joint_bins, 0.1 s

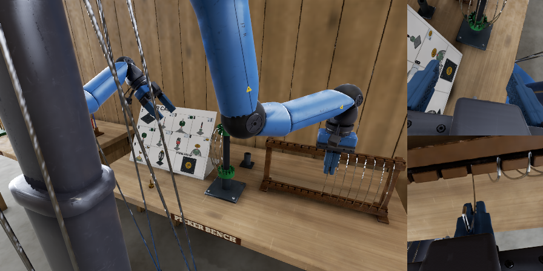R joints 44 6 92 0 -98 -43, 363 -490 930, 0 0 -100, -1 -100 0, 5. L joints 4 -14 124 44 -104 -75, 354 83 1057, 6 -67 -74, -100 -9 0, 94. Torso joints 841. Base. Camera -331 -381 1309, 84 38 -40, 40 -92 -3

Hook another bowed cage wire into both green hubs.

125 125 133 128 126 118 0 128 128 128 128 128 128 255 128 128 128 128
